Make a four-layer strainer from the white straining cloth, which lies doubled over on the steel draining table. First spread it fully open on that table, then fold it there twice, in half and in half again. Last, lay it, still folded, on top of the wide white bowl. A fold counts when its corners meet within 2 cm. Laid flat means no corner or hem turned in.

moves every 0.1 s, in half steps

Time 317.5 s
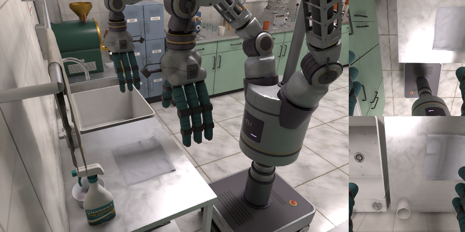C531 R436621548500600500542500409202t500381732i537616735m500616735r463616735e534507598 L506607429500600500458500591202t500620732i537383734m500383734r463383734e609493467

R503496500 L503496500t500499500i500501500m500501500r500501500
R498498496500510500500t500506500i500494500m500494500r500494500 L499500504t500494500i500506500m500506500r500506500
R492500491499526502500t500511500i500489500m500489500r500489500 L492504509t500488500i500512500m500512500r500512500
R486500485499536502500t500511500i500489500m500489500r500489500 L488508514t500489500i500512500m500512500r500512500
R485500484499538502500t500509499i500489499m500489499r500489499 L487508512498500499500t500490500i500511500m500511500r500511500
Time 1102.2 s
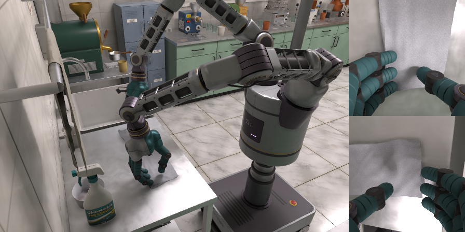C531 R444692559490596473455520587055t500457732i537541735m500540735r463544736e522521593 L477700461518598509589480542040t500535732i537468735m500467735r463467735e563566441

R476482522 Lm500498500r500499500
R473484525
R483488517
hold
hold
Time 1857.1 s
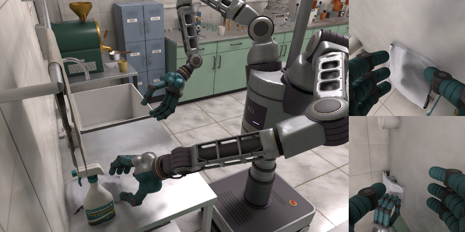C531 R470662542433555450543584534087t500441732i537557735m500556735r463557735e520517638 L447693438430563533521563425070t500551732i537452735m500453734r463453734e611593399

Le495502503
hold
hold
hold
hold
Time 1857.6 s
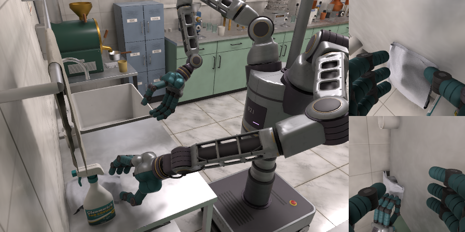C531 R470662542433555450543584534087t500441732i537557735m500556735r463557735e521516638 L447693438430563533521563425070t500551732i537452735m500453734r463453734e611592399

L502500501
L502504501
L502506501
L502504501
L502502501
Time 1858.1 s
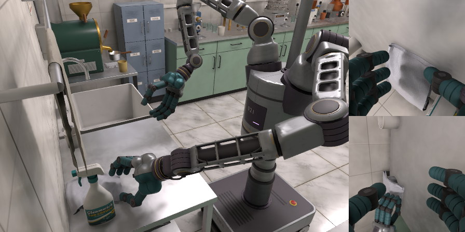C531 R470662542433555450543584534087t500441732i537557735m500556735r463557735e521517638 L447694438430563533521563425069t500550732i537452735m500453734r463453734e610594400

L503502503
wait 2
Lt500502500
Lt500503500
Lt500503501
Lt500504501
hold
L500500500t500504501
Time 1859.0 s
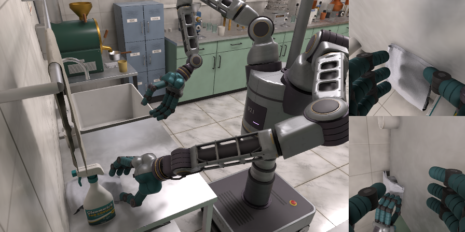C531 R470662542433555450543584534087t500441732i537557735m500556735r463557735e520517638 L447694438430563533521563425068t500549732i537452735m500453734r463453734e610594400

L500500497
L497500495t500505501
L497500495
L497500495
L498500493t500506501
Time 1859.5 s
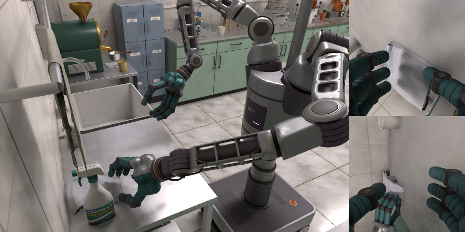C531 R470662542433555450543584534087t500441732i537557735m500556735r463557735e520517638 L446694437430563533521563425068t500549732i537452735m500453734r463453734e610595400

L497500492
L497500495
hold
Lt500507501
L501500498
Lt500507502
